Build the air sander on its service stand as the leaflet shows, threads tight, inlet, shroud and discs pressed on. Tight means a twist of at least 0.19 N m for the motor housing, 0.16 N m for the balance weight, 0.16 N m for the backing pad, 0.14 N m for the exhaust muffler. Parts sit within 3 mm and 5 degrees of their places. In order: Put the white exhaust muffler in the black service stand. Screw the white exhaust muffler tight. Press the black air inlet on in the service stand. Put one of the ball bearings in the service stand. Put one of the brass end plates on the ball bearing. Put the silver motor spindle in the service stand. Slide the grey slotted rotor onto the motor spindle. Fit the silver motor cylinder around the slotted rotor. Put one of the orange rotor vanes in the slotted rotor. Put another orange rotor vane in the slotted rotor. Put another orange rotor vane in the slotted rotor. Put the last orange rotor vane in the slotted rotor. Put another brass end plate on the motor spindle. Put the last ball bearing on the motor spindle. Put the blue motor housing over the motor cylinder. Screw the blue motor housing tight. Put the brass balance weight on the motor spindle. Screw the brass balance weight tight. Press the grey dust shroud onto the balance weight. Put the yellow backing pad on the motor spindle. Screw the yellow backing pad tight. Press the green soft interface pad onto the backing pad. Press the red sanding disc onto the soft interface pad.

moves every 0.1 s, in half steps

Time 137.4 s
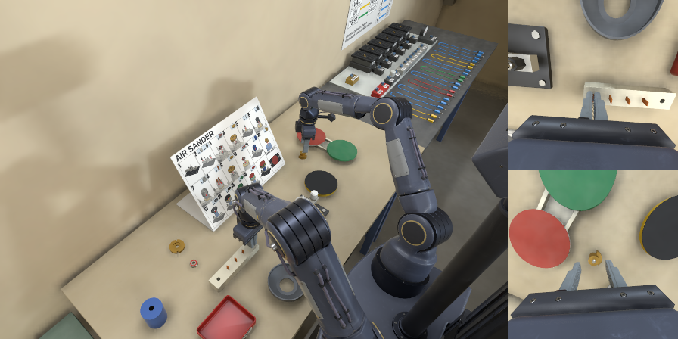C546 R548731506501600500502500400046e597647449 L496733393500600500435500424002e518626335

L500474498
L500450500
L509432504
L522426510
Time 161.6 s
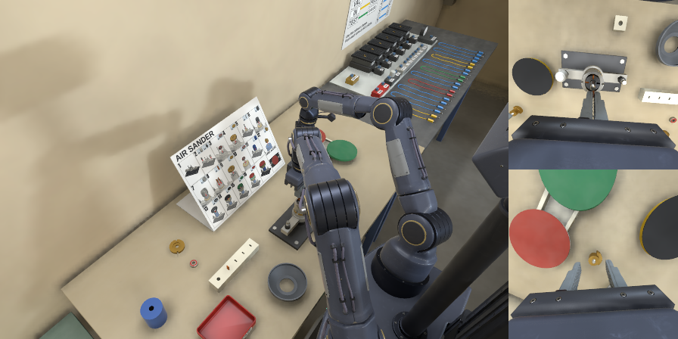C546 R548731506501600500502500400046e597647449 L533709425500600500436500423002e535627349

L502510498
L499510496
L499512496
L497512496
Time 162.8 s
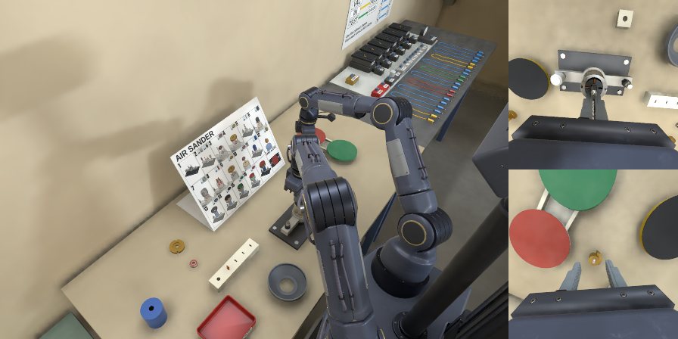C546 R548731506501600500502500400046e597647449 L534716425500600500436500423002e534629352

hold
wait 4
L500498498500500500514
L500498498500500500507
hold
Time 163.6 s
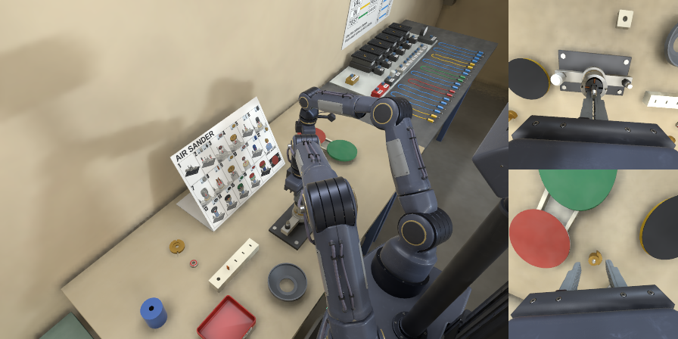C546 R548731506501600500502500400046e597647449 L534716425500600500436500423002e535629352

hold
hold
hold
hold
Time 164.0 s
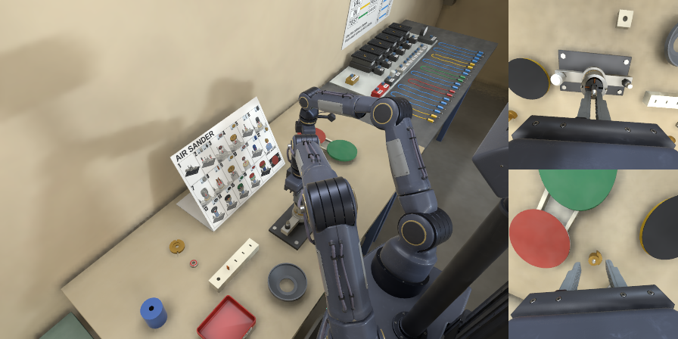C546 R548731506501600500502500400046e597647449 L534716425500600500436500423008e534629352

L501480496
L502456498
L496434493
L487420486500500500505
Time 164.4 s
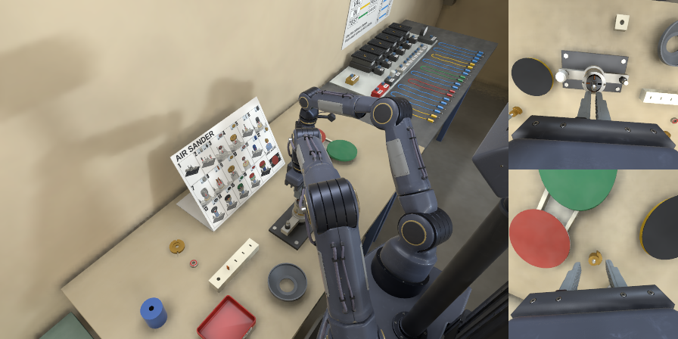C546 R548731506501600500502500400046e597647449 L533708425500600500436500423008e535627349

L466436466
L446470446500500500503
L429490431
L423498424500500500504
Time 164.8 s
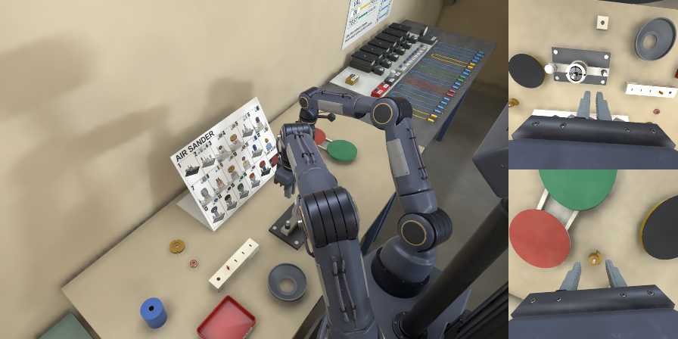C546 R548731506501600500502500400046e597647449 L523699415500600500436500423013e531623339

L421502423
L423502426500500500503
L428502429
L430506427500500500504
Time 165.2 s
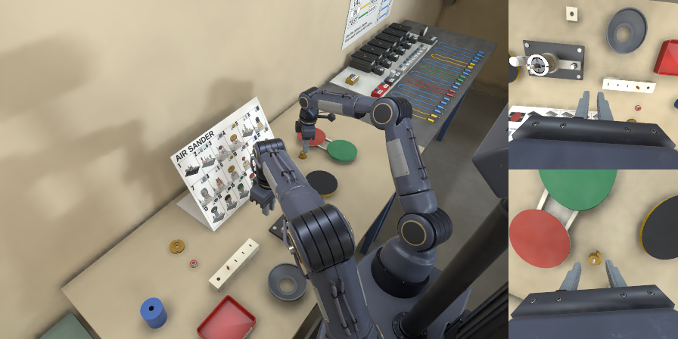C546 R548731506501600500502500400046e597647449 L506700400500600500436500423014e526620326

L429508423
L429508423
L425506424
L423506426
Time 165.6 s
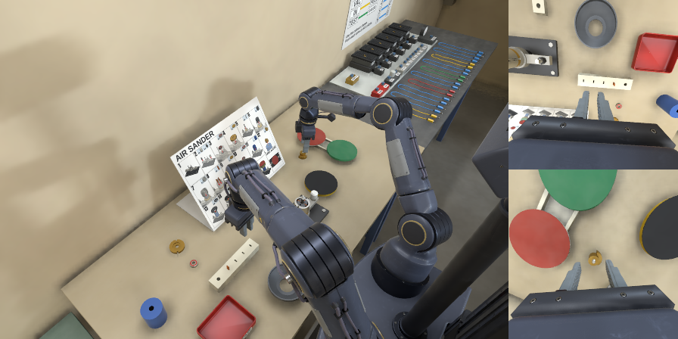C546 R548731506501600500502500400046e597647449 L490702384500600500436501423015e522620316

L434520440
L447542454498502500505
L470560476
L487570486500500502500
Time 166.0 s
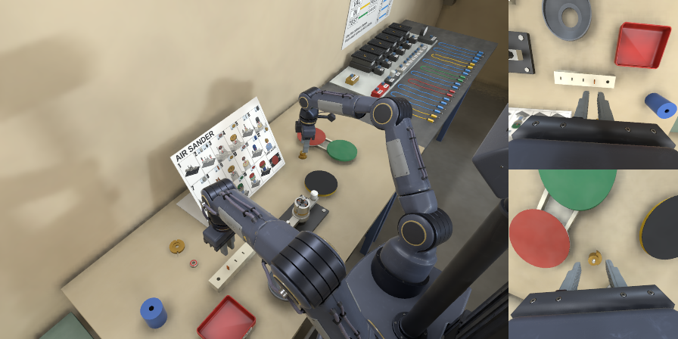C546 R548731506501600500502500400046e597647449 L479710374501600500435500424015e518621314

L499570496
L504568499500500500497
L504554499500500500500
L502536498
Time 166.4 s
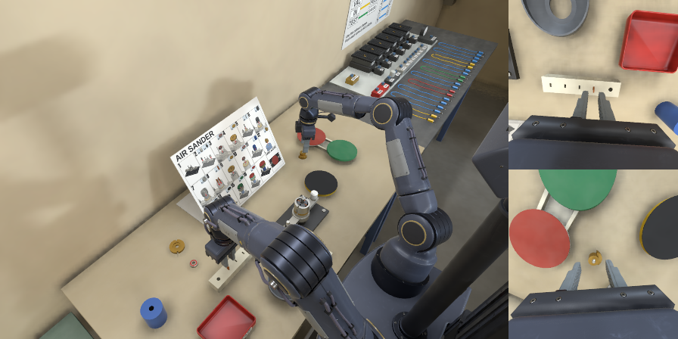C546 R548731506501600500502500400046e597647449 L478725374500600500436500424017e515623319

L500518498
hold
hold
hold
hold
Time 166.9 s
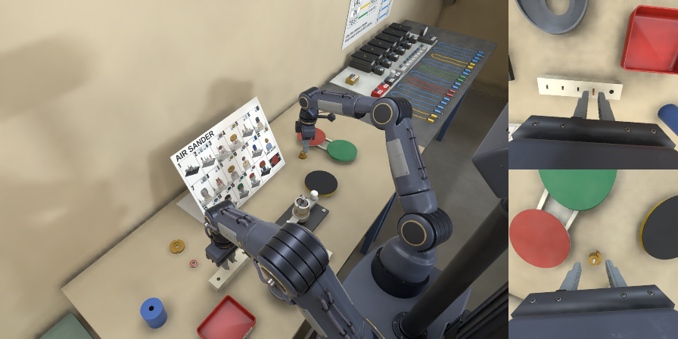C546 R548731506501600500502500400046e597647449 L478727374500600500436500423017e514624320

hold
hold
L502512498
L503526495
L503528493
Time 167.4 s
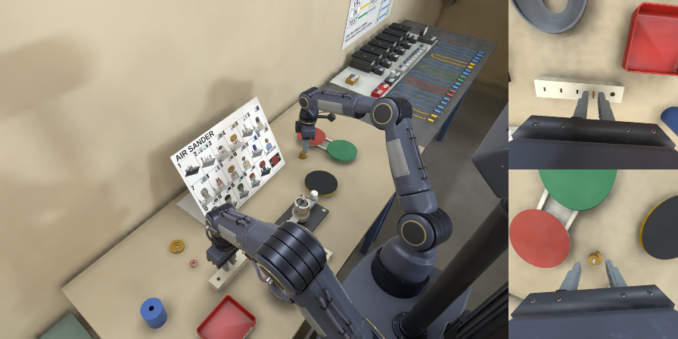C546 R548731506501600500502500400046e597647449 L479730374500600500436500424017e513625321

L501520496
L501510496
hold
hold
L500500498500500500483
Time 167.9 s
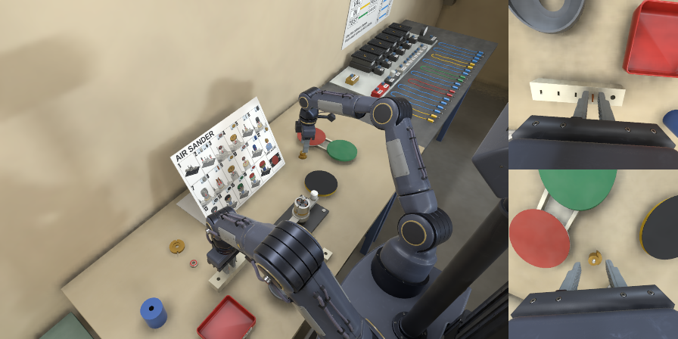C546 R548731506501600500502500400046e597647449 L479733373500600500436500424017e513625322

hold
hold
L502498500
hold
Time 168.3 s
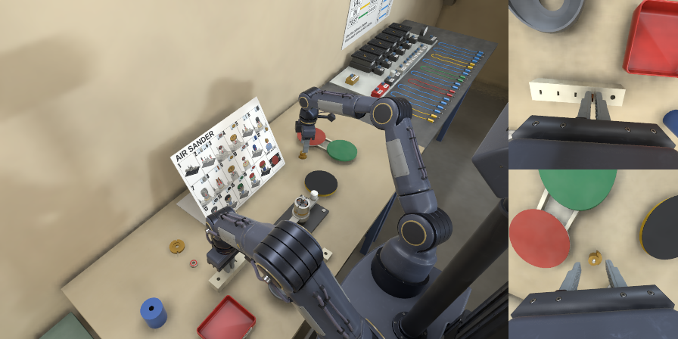C546 R548731506501600500502500400046e597647449 L479733373500600500436500423003e512625322

hold
hold
hold
L502472498
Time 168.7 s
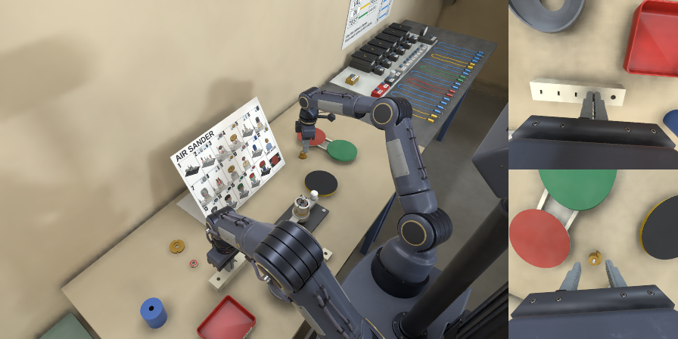C546 R548731506501600500502500400046e597647449 L479733373500600500436500424002e512625322

L504442499
L516426507500510500500
L533426520500524500500
L555440540500542500500
